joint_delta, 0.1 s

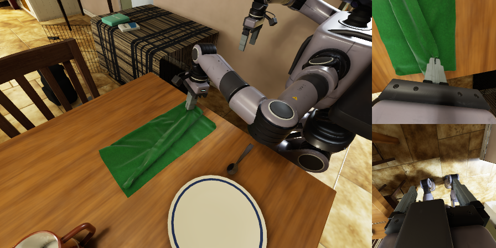R joints 103 6 -85 86 103 -97 81, 403 18 889, 0 0 -100, 0 -100 0, 94. L joints 63 90 -58 112 -96 94 90, 357 485 807, 6 13 -99, 93 -37 1, 2. Torso joints 208. Camera 40 888 1278, 42 -51 -75, -73 -68 6

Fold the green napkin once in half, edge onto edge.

L502504503500510506517498
